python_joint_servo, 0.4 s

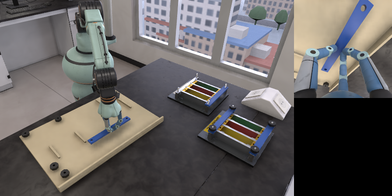R joints 30 59 60 2 57 -29, 567 -332 53, 0 0 -100, 100 -5 0, 9, tips 0 -25 146, 5 4 146, -5 3 146. Torso joints 322. Base. Camera 1166 -777 733, -54 61 -58, 75 66 0
arm.servo_j([0.527, 1.031, 1.049, 0.043, 1.002, -0.504])
arm.gripper.move(0.009)
arm.move_thumb(0.000, -0.025, 0.146)
arm.move_index(0.005, 0.004, 0.146)
arm.move_middle(-0.005, 0.003, 0.146)
torso.move(0.322)
base.move(0.000, 0.000, 0.000)

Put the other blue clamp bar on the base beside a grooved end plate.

arm.servo_j([0.521, 0.971, 1.059, 0.040, 1.052, -0.495])
arm.gripper.move(0.018)
arm.move_thumb(0.000, -0.003, 0.135)
arm.move_index(-0.020, -0.012, 0.124)
arm.move_middle(0.021, -0.013, 0.123)
